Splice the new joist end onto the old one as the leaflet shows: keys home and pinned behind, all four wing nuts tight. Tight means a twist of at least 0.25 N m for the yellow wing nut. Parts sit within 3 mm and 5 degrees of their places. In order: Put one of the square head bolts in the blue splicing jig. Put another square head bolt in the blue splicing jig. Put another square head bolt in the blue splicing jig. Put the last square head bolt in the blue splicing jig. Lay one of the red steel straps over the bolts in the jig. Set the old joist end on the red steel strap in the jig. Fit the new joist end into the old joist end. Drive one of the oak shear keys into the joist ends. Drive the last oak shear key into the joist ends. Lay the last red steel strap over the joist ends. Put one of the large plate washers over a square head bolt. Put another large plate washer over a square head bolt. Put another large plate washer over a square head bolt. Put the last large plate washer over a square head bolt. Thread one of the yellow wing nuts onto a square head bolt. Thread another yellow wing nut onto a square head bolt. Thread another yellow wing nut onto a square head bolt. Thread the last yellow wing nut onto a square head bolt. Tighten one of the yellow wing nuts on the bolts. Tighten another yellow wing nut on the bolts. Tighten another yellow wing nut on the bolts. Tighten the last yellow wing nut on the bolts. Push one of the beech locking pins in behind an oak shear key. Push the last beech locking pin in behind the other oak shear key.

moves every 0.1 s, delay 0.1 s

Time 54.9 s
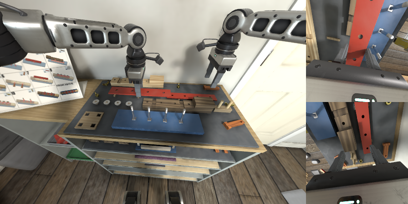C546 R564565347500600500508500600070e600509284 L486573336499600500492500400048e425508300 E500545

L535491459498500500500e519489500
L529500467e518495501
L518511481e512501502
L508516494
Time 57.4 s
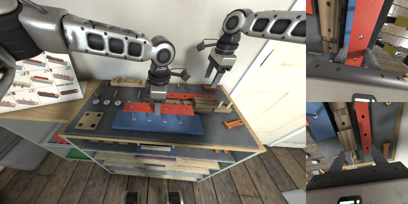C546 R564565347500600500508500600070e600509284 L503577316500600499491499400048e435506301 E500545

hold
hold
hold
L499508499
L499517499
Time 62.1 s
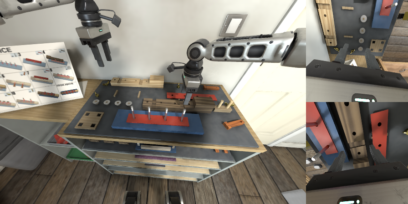C545 R537583339500600500508500600070e590513293 L446546356500600500474500403048e412502293 E500545

L499514500
L500506500
L501501500500500500500
hold
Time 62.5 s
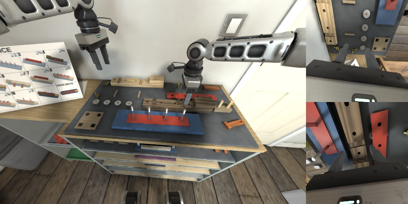C546 R537583339500600500508500600070e590513293 L444551357500600500474500404048e411505294 E500545

hold
hold
R499511500
R498523500
R498529500
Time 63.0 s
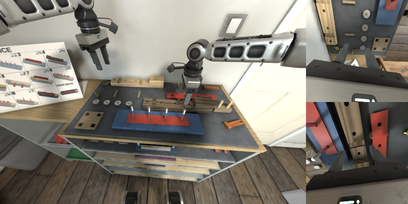C545 R537585339500600500508500600070e590514293 L444551357500600500474500404048e411505294 E500545

R499528500e496509504
R500525500e496509504
R501521500
R501513500
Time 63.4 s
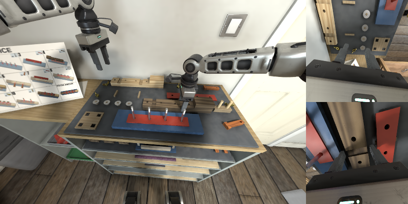C545 R536597339500600500508500600070e588519295 L444551357500600500474500404048e411505294 E500545

hold
hold
R500499500500500499460
R501500500500500499460
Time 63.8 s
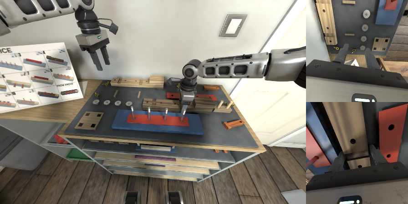C545 R537600339500600500508500600070e588521295 L444552357500600500474500404048e411505294 E500545

R500500500500500500460
R500500500500500500490
R500500500500500500490
R500500500500500500490
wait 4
R500489500
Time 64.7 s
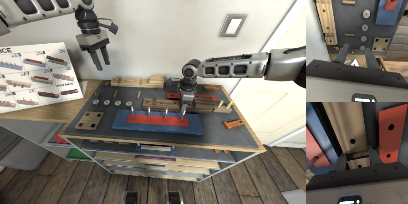C546 R537600339500600500508500600056e588521295 L444552357500600500474500404048e411505294 E500545

R500479500
R498473501
R499476500
R499485500
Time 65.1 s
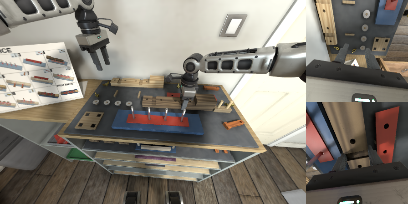C546 R536594339500600500508500600056e589518294 L444552357500600500474500404048e411505294 E500545

hold
R500499500
hold
R500497500
R499486500
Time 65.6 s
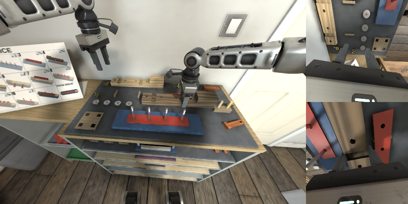C546 R536590339500600500508500600056e589517294 L444552357500600500474500404048e411505294 E500545

R498472501500499500500e499485497
R495458499500494500500e498479496
R491452497500487500500e497480496
R486462494500477500500e494486499
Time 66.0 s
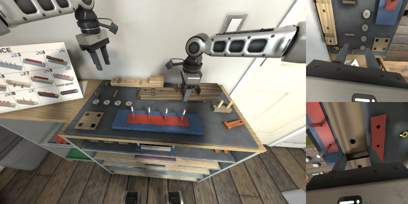C546 R535577339500600500502500600056e589511293 L444552357500600500474500404048e411505293 E500545

R483479492500470500500e492493502
R481491492500467500500e491498504
R481495492500467500500e490499505
R481497491500467500500e490500505
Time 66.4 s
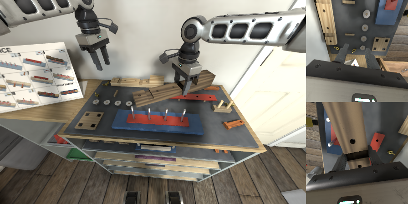C546 R527568336500600500458500591056e586507293 L444551357500600500474500404048e411505294 E500545

R480496491500466500500e489500505
R481498491500466500500e489501505
R480498491500467500500e489502505
R481498491500467500500e489502505
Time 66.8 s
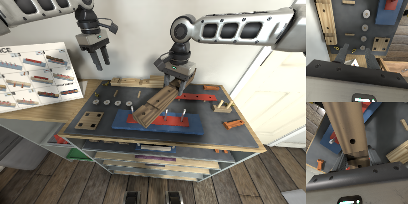C546 R519567332500600500419500559056e582508295 L444552357500600500474500404048e411505294 E500545

R481498492500467501500e488501505
R482498492500467501500e489501504
R481497491500467500500e489502504
R481497490500466500500e486502505
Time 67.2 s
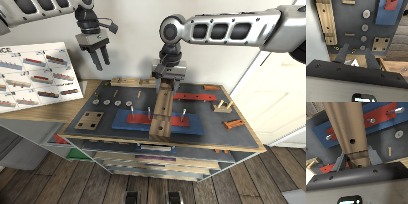C546 R511567329500600500401500512056e577508297 L444551357500600500474500404048e411505294 E500545

R480497490500466500500e485501505
R480497491500467500500e486501504
R481496493500467500500e485502504
R481497493500466500500e484502504
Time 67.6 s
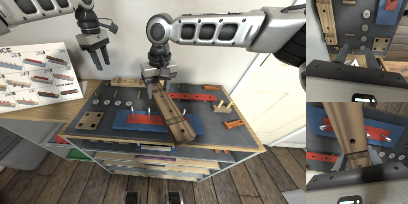C546 R502566325500600500407500462056e571509299 L444551357500600500474500404048e411505294 E500545

R481497493500466500500e485501503
R481497493500467500500e485502503
R481497493500467501500e485503503
R480498492500466501500e485502502
